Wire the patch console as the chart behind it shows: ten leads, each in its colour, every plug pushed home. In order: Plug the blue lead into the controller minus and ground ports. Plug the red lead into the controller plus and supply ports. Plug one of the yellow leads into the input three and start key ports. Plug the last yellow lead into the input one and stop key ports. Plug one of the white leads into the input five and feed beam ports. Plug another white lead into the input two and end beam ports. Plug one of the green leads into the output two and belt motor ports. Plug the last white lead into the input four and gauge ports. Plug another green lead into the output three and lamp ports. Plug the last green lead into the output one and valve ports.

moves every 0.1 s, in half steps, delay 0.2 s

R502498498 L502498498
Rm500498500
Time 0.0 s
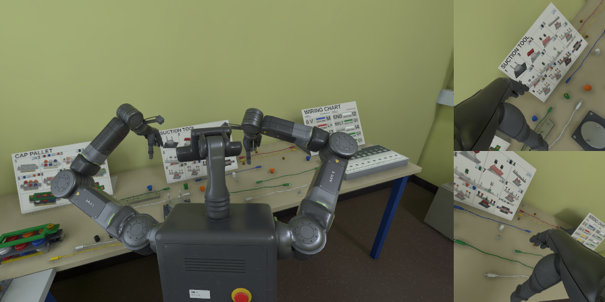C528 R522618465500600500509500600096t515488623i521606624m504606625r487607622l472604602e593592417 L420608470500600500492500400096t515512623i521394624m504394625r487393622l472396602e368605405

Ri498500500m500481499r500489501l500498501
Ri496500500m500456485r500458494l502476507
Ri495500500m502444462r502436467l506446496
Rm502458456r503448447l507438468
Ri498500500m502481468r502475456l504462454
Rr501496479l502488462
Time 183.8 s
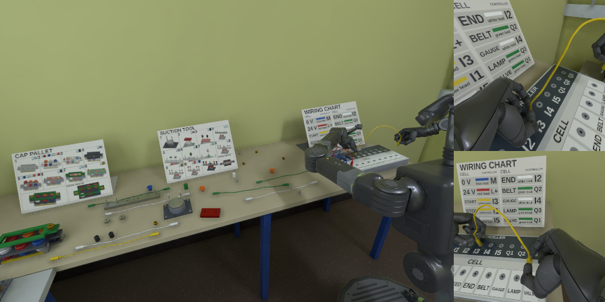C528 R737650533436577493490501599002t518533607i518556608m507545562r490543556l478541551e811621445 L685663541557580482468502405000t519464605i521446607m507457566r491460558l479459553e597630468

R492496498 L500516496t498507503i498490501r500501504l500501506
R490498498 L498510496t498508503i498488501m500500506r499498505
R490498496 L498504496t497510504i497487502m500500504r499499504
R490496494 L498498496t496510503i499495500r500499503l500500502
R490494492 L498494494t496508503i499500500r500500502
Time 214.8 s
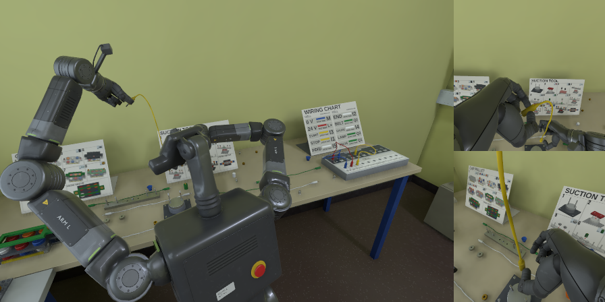C528 R434626463452583471448500585018t517524607i517570608m506544574r490540566l479539560e548595469 L417549451555576534552500414001t519466606i519443607m507455562r490457556l478458551e385571362

hold
hold
hold
hold
hold
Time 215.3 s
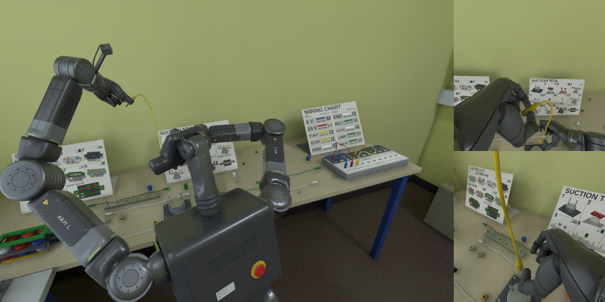C528 R434626463452583471448500585018t517524607i517570608m506544574r490540566l479539560e548595469 L417549451555576534552500414001t519466606i519443607m507455562r490457556l478458551e385571362

hold
hold
hold
Lt499496498
hold
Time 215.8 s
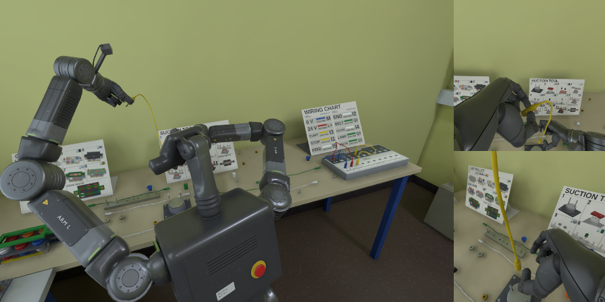C528 R434626463452583471448500585018t517524607i517570608m506544574r490540566l479539560e548595469 L417549451555576534552500414001t519466606i519443607m507455562r490457556l478458551e385571362

hold
hold
hold
hold
hold
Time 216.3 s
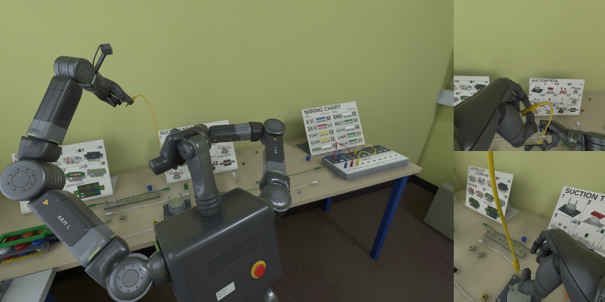C528 R434626463452583471448500585018t517524607i517570608m506544574r490540566l479539560e548595469 L417549451555576534552500414001t517466606i519443607m507455562r490457556l478458551e385571362

hold
hold
hold
hold
hold
hold
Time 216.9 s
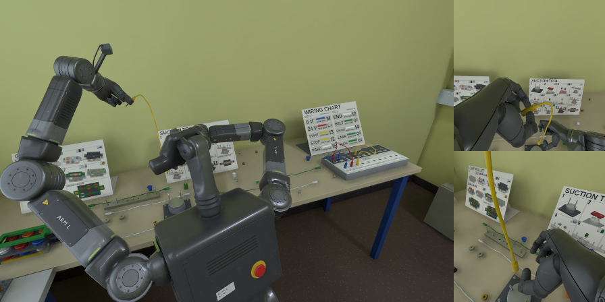C528 R434626463452583471448500585018t517524607i517570608m506544574r490540566l479539560e548595469 L417549451555576534552500414001t517466606i519443607m507455562r490457556l478458551e385571362

hold
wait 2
R506498482500500498500
R512496468500502496500
R510496472
hold
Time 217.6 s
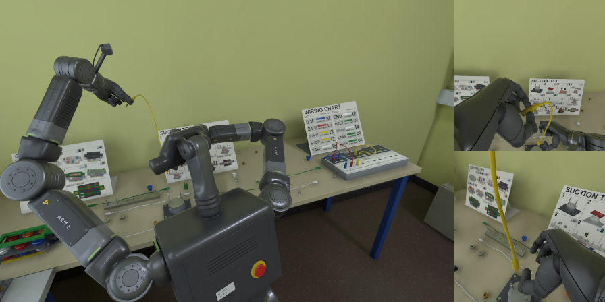C528 R434626461453583471448501585018t517524607i517570608m506544574r490540566l479539560e548595469 L417549451555576534552500414001t517466606i519443607m507455562r490457556l478458551e385571362

hold
hold
R500498498
hold
R500496496
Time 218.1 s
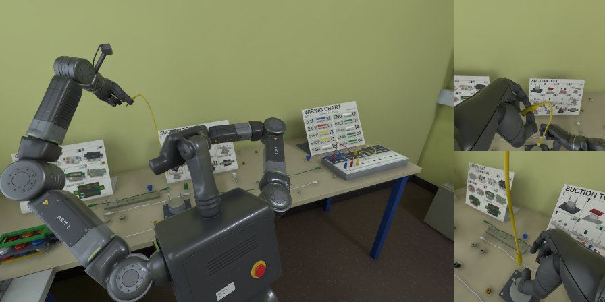C528 R435626459454584471449501586018t517524607i517570608m506544574r490540566l479539560e548594468 L417549451555576534552500414001t517466606i519443607m507455562r490457556l478458551e385571362

hold
hold
R500498498
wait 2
R498498494498500500500 Lt501496499i500505498
R496498492496498500500
R492498490
R490498490498500500500
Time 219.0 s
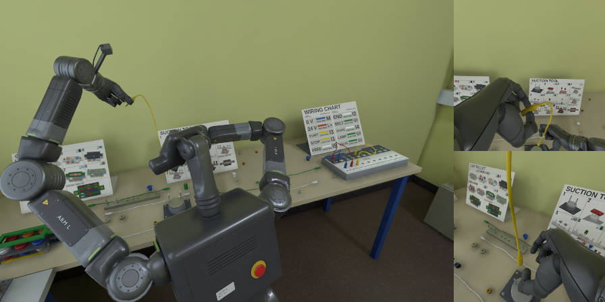C528 R434626458454583470448502586018t517524607i517570608m506544574r490540566l479539560e547594468 L417549451555576534552500414001t518466606i519444607m507455562r490457556l478458551e385571362

R488498490
R488498490
hold
hold
hold
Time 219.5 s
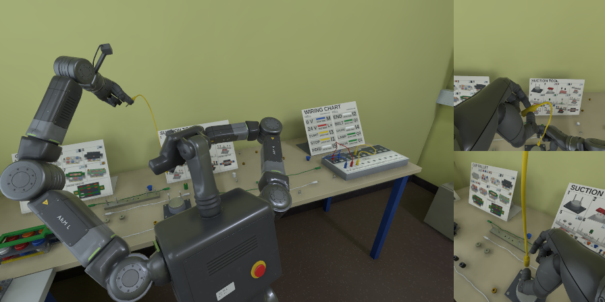C528 R432626456454583469448503585018t517524607i517570608m506544574r490540566l479539560e544593468 L417549451555576534552500414002t518466607i519444607m507455562r490457556l478458551e385571362

hold
R500498498
hold
hold
R498498496t500505500i500495500
hold
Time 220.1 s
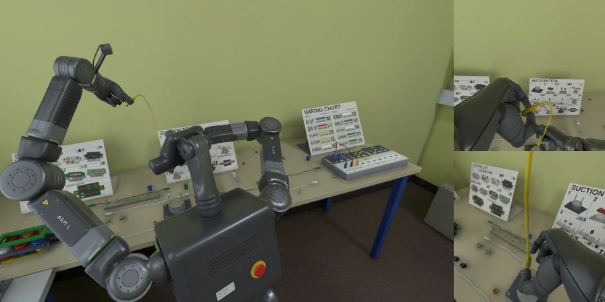C528 R431626456454583469448503585018t517524607i517570608m506544574r490540566l479539560e544593468 L417549451555576534552500414002t518466607i519444607m507455562r490457556l478458551e385571362

R498498496i500495500
Ri501495500
Rt500501500i501495500
Rt500502500i501495500
Rt500503500i500495500
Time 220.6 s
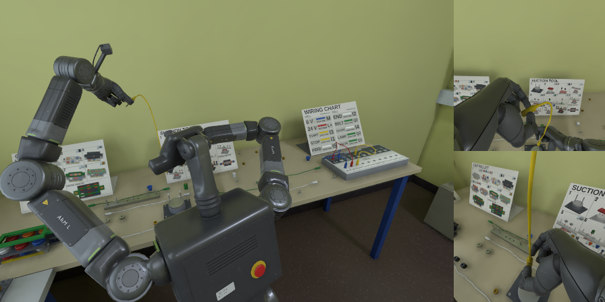C528 R431626456454583469448503585010t517529607i518563608m506544574r490540566l479539560e543593468 L417549451555576534552500414002t518466607i519444607m507455562r490457556l478458551e385571362

Rt500504500i500495500
Rt500504500i500495500
Rt500504500i501494500
Rt500500499i500498499
Rt501502498i501496497m500500499r500500498l500500499
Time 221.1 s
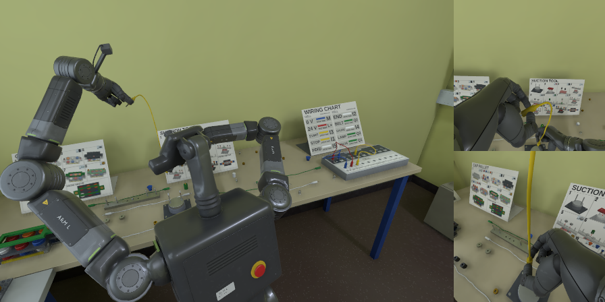C528 R431626456454583469448503585002t517533607i518557609m506543574r490540566l479539560e543593468 L417549451555576534552500414002t518466607i519444607m507455562r490457556l478458551e385571362

Rt501505496i501494495m500500497r500500497l500500497
R502498500t501507496l501500497
Rt500507497i501492496m500500497r500500497
Rm500500497r500500497l501501497
R502498498m500500497
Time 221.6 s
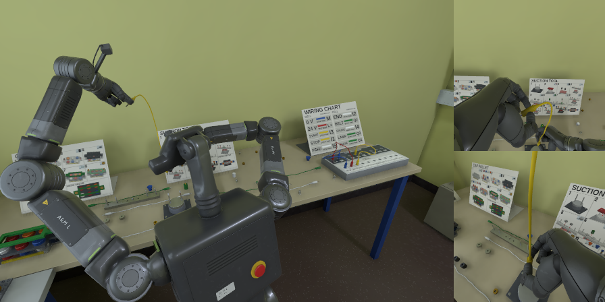C528 R431626456454583469448503585001t518534606i518556608m506544571r490540563l479539557e543593468 L417549451555576534552500414002t518466607i519444607m507455562r490457556l478458551e385571362

Rm500500497r500500497
Ri502492495m500500497r500500497l500500498
hold
Rm500500497r500501498l500500498
R506486502 L500510498
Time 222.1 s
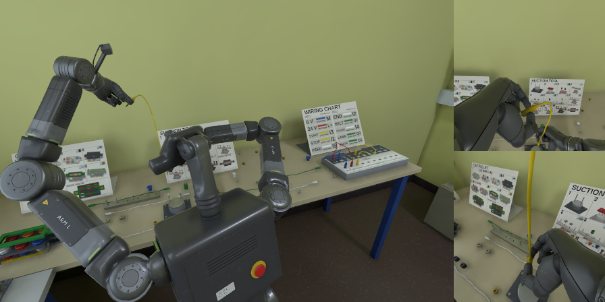C528 R431626456454583469448503585001t518534607i519556609m507544567r491540559l479540554e543593468 L417549451555576534552500414002t518466607i519444607m507455562r490457556l478458551e385571362

R512466510t501505497i501493496m500501497r499501498l500501499 L500532498
R520442518500500502500r499501499l500501499 L496558496500498500500
R528424526r499501499 L494580496e458538474
R532412530502500502500t500504498r500502499l500501499 L494590496t501495497i501503498
R532408530 L494596498
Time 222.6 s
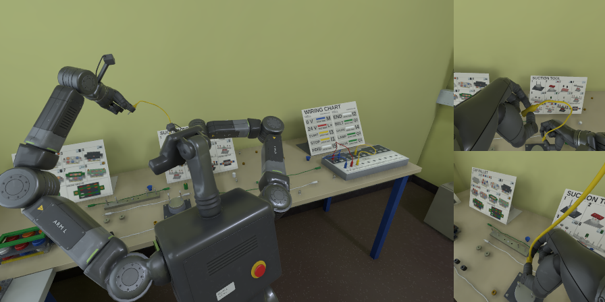C528 R435616459453583469448503585002t518534606i519556609m507545563r490541557l479541552e547591467 L416561451555576534553501415002t518466607i519444607m507455562r490457556l478458551e378577359

R528408526e512476486 L496594500
R524406524504498498500e502468484 L500594502
R518400518506498496500i500494496 L506594504500500498500
R510400510506500492500 L514592506502498496500
R502400502508500488500 L520594512504498494500
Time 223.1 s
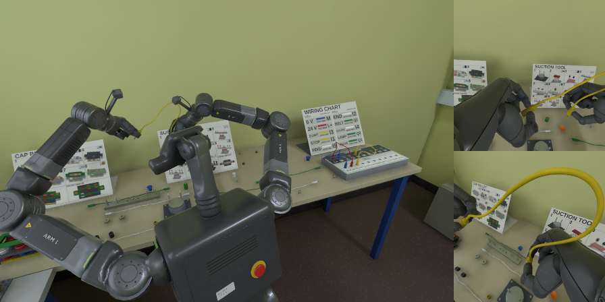C528 R441594466454583470448501585002t518534606i519556609m507545563r490543556l478542551e550586464 L415584451555576534552501415001t518466606i519443607m507455562r490457556l478458551e370587354

R494400496512500484500 L526588516506500492500e484540498
R488400492512500482500 L530586518506500490500e490534506
R486398490512500482500 L534584520506500490500e490532514
R488406488512500482500 L536576520506500492500
R490426490512502486500 L530564518504500494500
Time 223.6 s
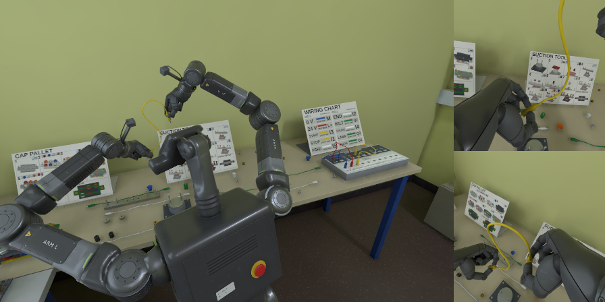C528 R441568467465591477447501585002t518534607i518556608m507545563r490543556l478542551e538572456 L421608455560571538553500415001t518466606i519443607m507455562r490457556l478458551e365598353

R494450494508502492500 L520540512504500496500
R500476498504500496500 L510518504
hold
R504498500
hold
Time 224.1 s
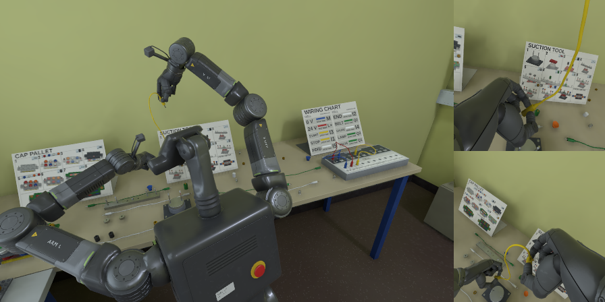C528 R439555466475595483447501585002t518534607i518556608m507545563r490543556l478542551e523561444 L427620459563567540553501415001t518466606i519443607m507455562r490457556l478458551e364605356

hold
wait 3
Lt500497499i500503499
Lt500499500i500501500
Lt500501500i500499500
Lt500501500i500499500
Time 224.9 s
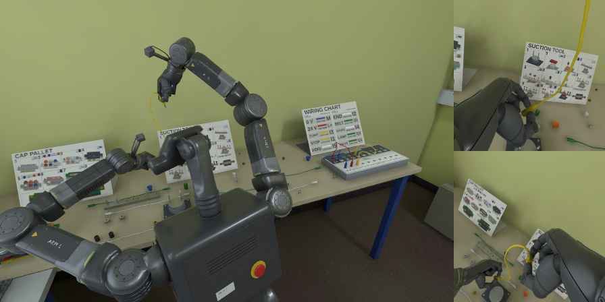C528 R439555466474595484448501585002t518534607i518556608m507545563r490543556l478542551e523561444 L427620459563567540553501415001t518466606i519443607m507455562r490457556l478458551e364605356

Lt500502500i500498500
Lt500503500i500498500
Lt500506500i500493500m500501502r500501501l500501501
Lt499510502i498489500m500501506r501503503l500500503
Lt499507501m500500507r500502506l500501504
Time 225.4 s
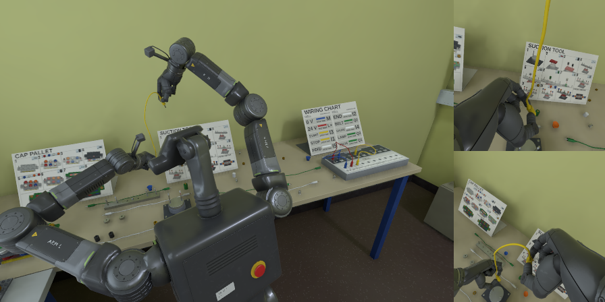C528 R439555466474595483448501585002t518534607i518556608m507545563r490543556l478542551e523561444 L427620459563567540553501415006t518469606i519441608m507455562r490457556l478458551e364605356

Lt499504500m500500506r500501504l501502506
Lm500500506r500500503
Li500499500m500501505r500500502l500501502
Lr500500502l500500502
Lr500500502
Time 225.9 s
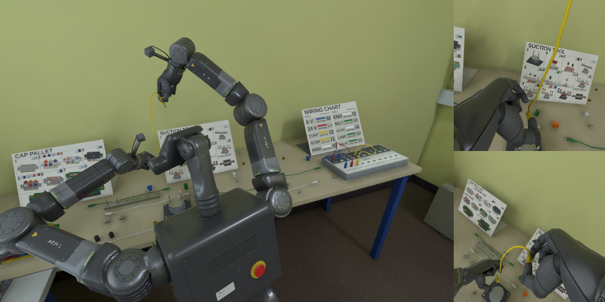C528 R439555466474595483448501585002t518534607i518556608m507545563r490543556l478542551e523561444 L427620459563567540553501415019t517477607i517430608m507456571r490460561l478460557e364605356

Lr500500502
L500502498r500500502
L498508496r500500502l501501501
L496516496498500500500
L494522494498500502500
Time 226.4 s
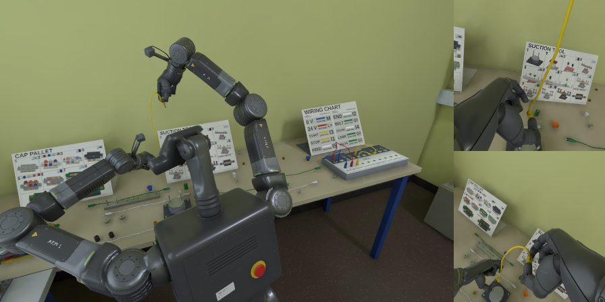C528 R439555466474595483448501585002t518534607i518556608m507545563r490543556l478542551e523561444 L427620459563567540553501415019t517477607i517430608m507457574r490460565l478460559e364605356

L494526494
Rt499503498i501493496 L496526496500500502500
L498516498
L500504498
hold
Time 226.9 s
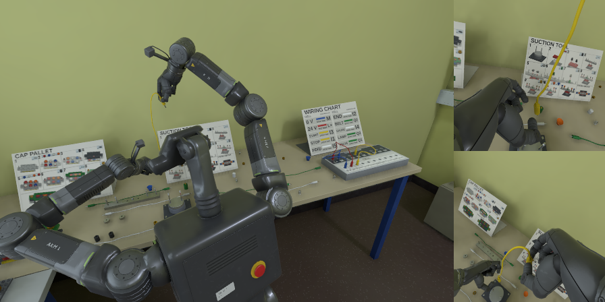C528 R439555466474595483448501585002t518534607i518556608m507545563r490543556l478542551e523561444 L425626458562568539553500415019t517477607i517430608m507457574r490460566l479461560e363608354

hold
hold
hold
hold
L504496502
hold
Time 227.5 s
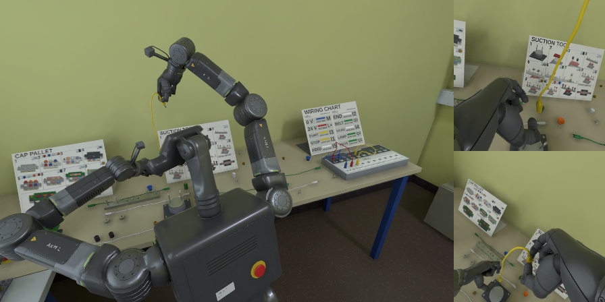C528 R439555466474595483448501585002t518534607i518556608m507545563r490543556l478542551e523561444 L425627457562568539553500415019t517477607i517430608m507457574r490460566l479461560e362608354

L502498500
hold
L502498498
L504496500498500498500
L508494502498502494500
L510492504498504492500
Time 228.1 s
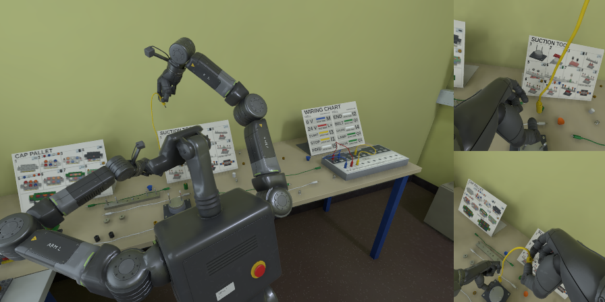C528 R439555466474595483448501585002t518534607i518556608m507545563r490543556l478542551e523561444 L425627458562568539553500415019t517477607i517430608m507457574r490460566l479461560e363608354

L512494506498502492500
L514494506e504492510
L516494506
L514492506
hold
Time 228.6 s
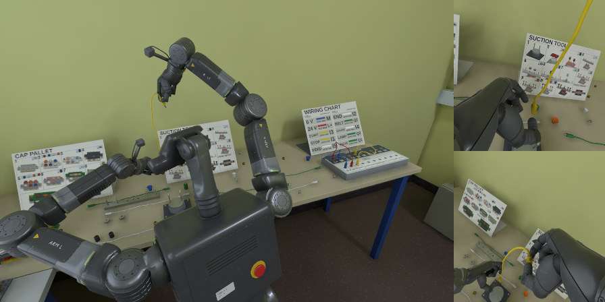C528 R439555466474595483448501585002t518534607i518556608m507545563r490543556l478542551e523561444 L427626459566565537552496415019t517477607i517430608m507457574r490460566l479461560e363608356

hold
hold
L504498500t501495500i501505500
L506498502
Li500505500
Lt500498500i500505500
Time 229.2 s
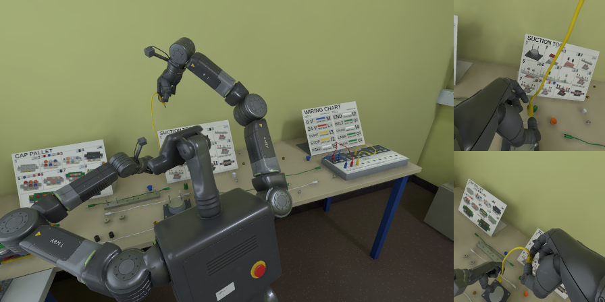C528 R439555466474595484448501585002t518534607i518556608m507545563r490543556l478542551e523561444 L429625460566565537552496415016t517475607i517432608m507457574r490460566l479461560e364607358

Li500505500
Lt500498500i501505500
Lt500497500i501505500
Lt500496500i501505500
Lt500496500i501505500
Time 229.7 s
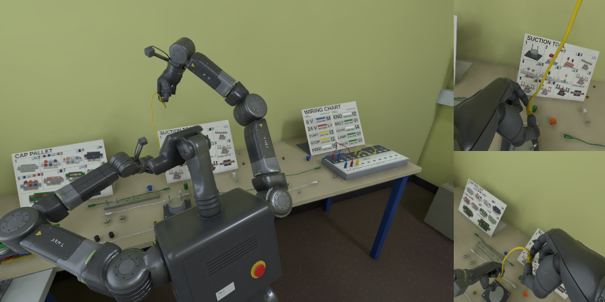C528 R439555466474595483448501585002t518534607i518556608m507545563r490543556l478542551e523561444 L429625460566565537552496415008t518471607i518439608m507457574r490460566l479461560e364607358

Lt500496499i500505500
Lt500500499i500501499
R504502498 L502496496t500499498i500503498m500500499r500500499l500500499
R510520498498500504500 L498488490500502502500t501496497i501505496m500500497r500500497l500500497
R518544496494500510500 L494480482500502504500t501495497l501500497
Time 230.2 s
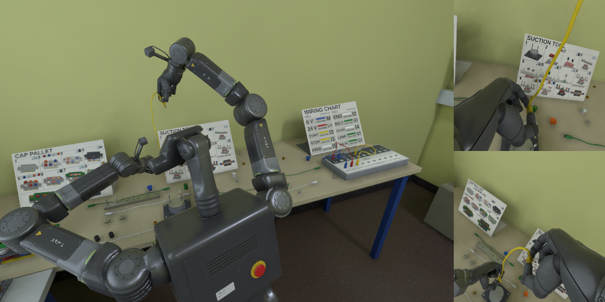C528 R439555466474595484448501585002t518534607i518556608m507545563r490543556l478542551e523562445 L429625460566565537552496415003t517468606i519444608m507457574r490460566l479461560e364607358

R526570496490500514500e576540551 L490472474498500506500t500495498i501506497m500500497r500500497
R532588494490500516500 L488468468498500506500m500500497r500500497l501499497
R532594490490500516500 L486464466498500508500m500500497
R528594488488500516500 L486466466498500508500i501506497m500500497r500500497
R522596486488500516500 L488462466498500508500t500497498m500500497r500500497l500500498
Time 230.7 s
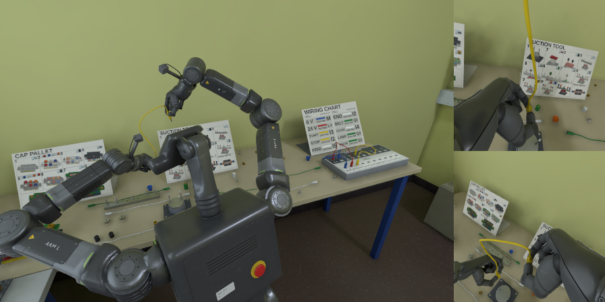C528 R443571464464591478448500585002t518534607i518556608m507545563r490543556l478542551e538569454 L426620454564568536552497414001t518466606i518444608m507456570r490460561l479461556e363605354

R516596484490500514500 L492460466498500506500
R512594478492500514500e550552518 L498458468498500506500m500500497r500499498l500500498
R506594474492500512500e542546514 L504456470498500508500e506472488
R502596472492500512500e534546514 L508454474498500508500e510468492
R500590474492500512500e526546514 L512454476498500506500m500499498r499499499l500499499
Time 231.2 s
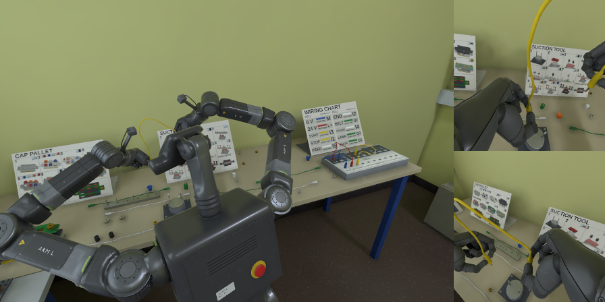C528 R447597460452583471448500586002t518534607i518556608m507545563r490543556l478542551e555585462 L423610446559573535552499415001t518466606i518444608m507456565r490460558l479460553e363601347

R500582478494500508500e518540512 L512464480498500506500
R500560482496500506500e514528508 L510470486498500504500
R500532488 L506482492r500499499l500499499
R500508494498500502500
Lr500499499
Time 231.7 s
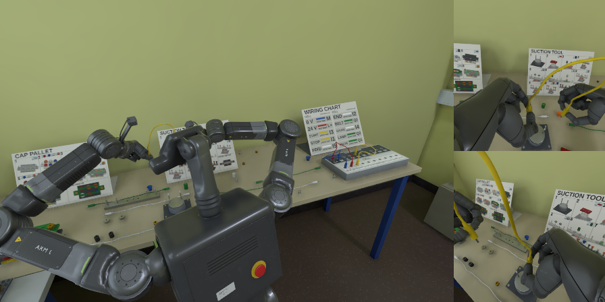C528 R447617454445577467448500586002t517534607i518556608m507545563r490543556l478542551e562596465 L425601441555576534552500415002t518466606i518444608m507455563r490459557l478459552e365594346

Lr500499499
hold
hold
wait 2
B499497499
B498491497
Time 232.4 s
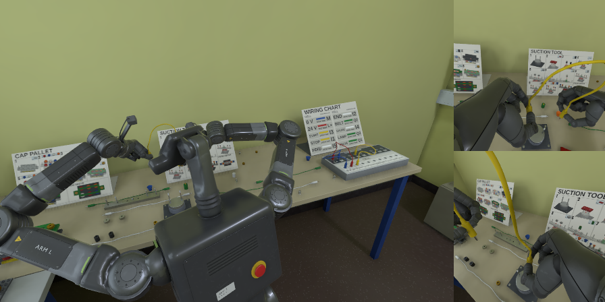C528 R446618454445576466448501586002t517534607i518556608m507545563r490543556l478542551e562597465 L425600441555576534552500415002t518466606i518444608m507455563r490457556l478458551e365593346

B497484495
L508496500500500502500 B496478494
B495472492
B493466490
L504498500 B492460488
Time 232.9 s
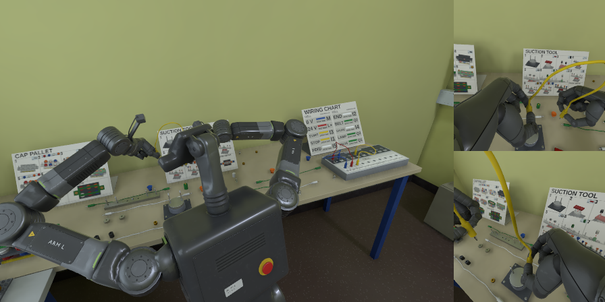C528 R455618457444576467450500586002t517534607i518556608m507545563r490543556l478542551e569597467 L433600445556576533551500414002t518466606i518444608m507455563r490457556l478458551e371593350

B491455486
B490450485
B489446484
B488441483
B488438481
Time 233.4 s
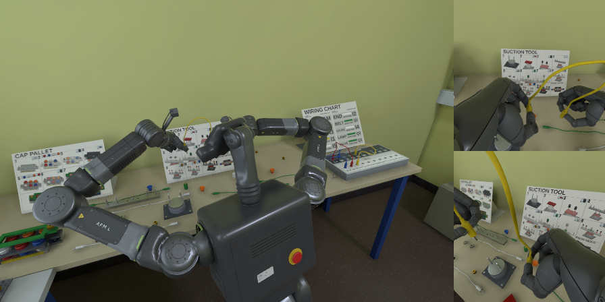C528 R483618467443576470454501589002t517534607i518556608m507545563r490543556l478542551e596597471 L461600456557576531547500412002t518466606i518444608m507455563r490457556l478458551e392593363

B487434480
B486432480
B485430479
B485429478
B485427478
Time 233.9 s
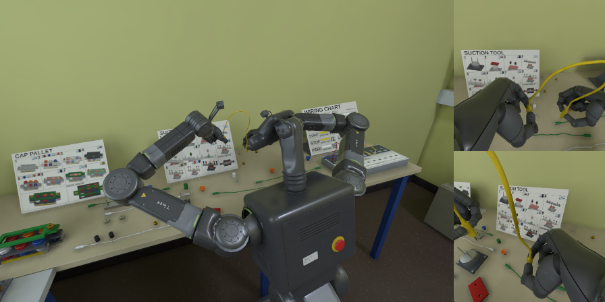C528 R524618480441576474460501592002t517534607i518556608m507545563r490543556l478542551e636596475 L502601470559576526540500408002t518466606i518444608m507455563r490457556l478458551e426593382

L502498498t499498499 B485427478
B485429479
B486430479
B486430479
B486432479
